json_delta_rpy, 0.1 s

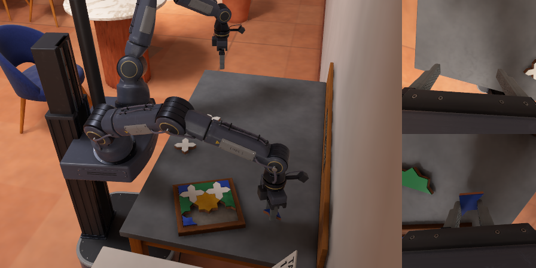R 630 -390 55, 0 0 -100, 29 -96 0, 30. L 424 417 163, 1 1 -100, 6 -100 -1, 110. Base. Camera 530 -1277 1044, -10 79 -61, 99 10 -3

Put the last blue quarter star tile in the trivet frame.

{"right": {"position": {"x": -5.5, "y": -0.5, "z": 0.8}, "rotation": {"roll": -0.1, "pitch": 0.0, "yaw": -4.1}, "grip": 0.17}, "left": {"grip": 0.99}}
